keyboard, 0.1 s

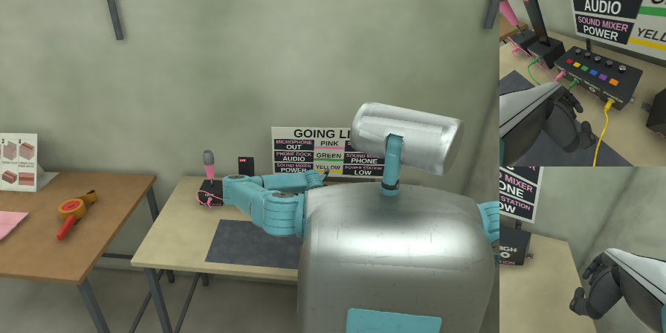R 614 851 998, -10 94 33, 70 -17 69, 11, tips 17 29 106, 17 66 108, 6 43 74. L 217 884 1132, 54 84 13, 71 -37 -60, 11, tips 17 -28 106, 17 -66 108, 6 -43 73. Base. Camera 967, -3 51 86, 100 6 0

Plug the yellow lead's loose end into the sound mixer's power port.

L> a4 r5 s13 i3 e4 j4 x1
